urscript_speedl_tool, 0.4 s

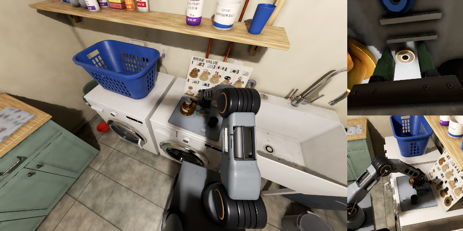R 203 681 507, 0 100 0, 94 0 -34, 43. Base. Camera 698, 0 81 58, 100 0 0

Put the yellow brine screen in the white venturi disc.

speedl(in_tool([0.000, 0.000, 0.000, 0.00, 0.00, 0.00]), a=5)
rq_move(178)
set_base([0.000, 0.000, 0.000])
